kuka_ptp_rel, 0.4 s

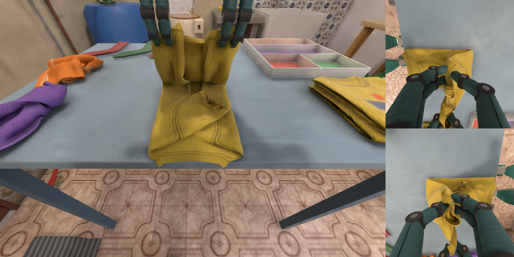R joints 105 41 -92 82 -75 78 61, 501 -69 152, -1 0 -100, -100 0 1, 0, tips 0 -9 144, 12 8 145, -12 8 145. L joints 113 38 -103 81 -66 71 58, 501 56 155, 0 1 -100, 100 -1 0, 4, tips 0 11 144, 12 -10 145, -12 -10 146. Torso joints 483. Base. Head 0 46. Camera 187 0 221, 70 0 -72, 0 -100 0

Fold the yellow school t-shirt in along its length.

R: PTP_REL {A1 -0.11, A2 -0.12, A3 0.01, A4 -0.45, A5 0.05, A6 0.05, A7 -0.35}
R: GRIP(0.0)
L: PTP_REL {A1 -0.13, A2 -0.26, A3 0.03, A4 -0.56, A5 0.09, A6 0.14, A7 -0.30}
L: GRIP(0.0)
SET_base({forward -71.9, left 1.0, turn_left 0.02})
